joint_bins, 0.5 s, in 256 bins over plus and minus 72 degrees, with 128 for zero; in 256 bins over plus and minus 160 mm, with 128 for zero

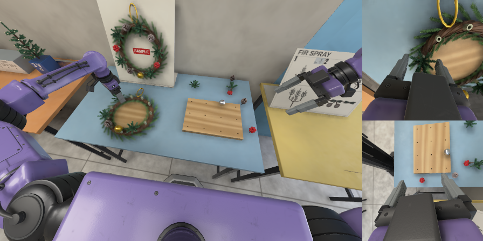R joints 146 73 42 96 -6 -108 -44, 458 -330 235, -6 57 -82, 99 11 0, 94. L joints 107 66 65 87 -53 -97 14, 531 421 63, 0 0 -100, -57 -82 0, 71. Torso joints 635. Base. Camera 117 9 576, 51 7 -86, 13 -99 0

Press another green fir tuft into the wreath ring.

128 127 128 128 128 128 128 255 128 127 127 127 128 129 127 173 128 128 128 128
